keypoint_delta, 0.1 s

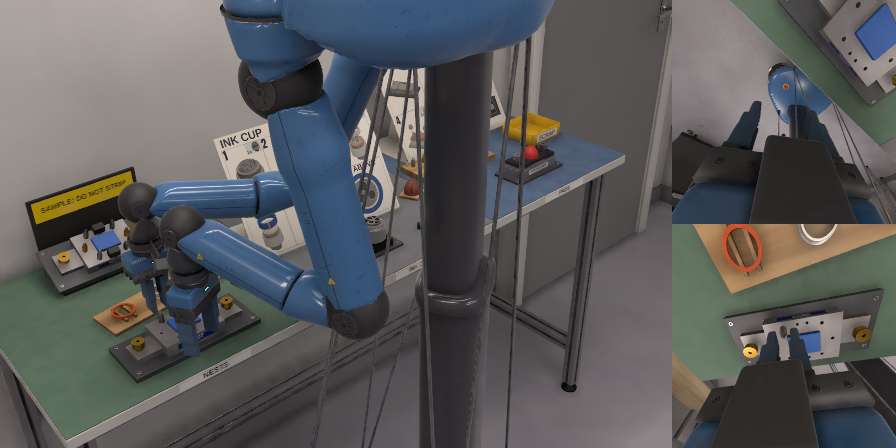R -396 885 1265, 0 100 0, 78 0 63, 18. L -281 851 1104, 0 100 0, 36 0 93, 63. Base. Camera 968, -2 50 87, 100 5 0

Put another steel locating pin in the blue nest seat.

R522469517498500495505500505 L502500508487501463515500536 B500500500
